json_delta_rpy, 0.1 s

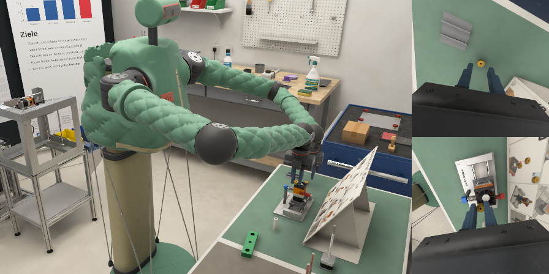R 713 63 135, 0 0 -100, 100 3 0, 17. L 702 285 49, 0 0 -100, 99 16 0, 34. Base. Camera 1040 -1224 900, -46 79 -41, 86 51 1

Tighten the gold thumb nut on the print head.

{"right": {"position": {"x": 0.3, "y": 0.3, "z": -0.3}, "rotation": {"roll": 0.1, "pitch": 0.0, "yaw": -11.9}, "grip": 0.10}}
